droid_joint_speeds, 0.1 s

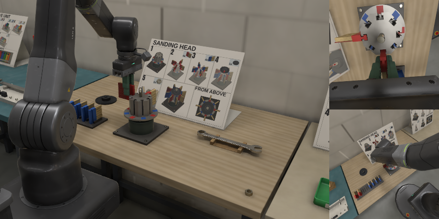R joints -18 33 93 0 54 -69, 512 77 150, -1 0 -100, -100 5 1, 11. Torso joints 477. Base. Camera -416 -582 603, 79 44 -42, 49 -87 1

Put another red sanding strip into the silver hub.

[0.00, 0.05, 0.02, 0.00, -0.07, 0.00, 1.00, 0.000, 0.000, 0.000, 0.00]
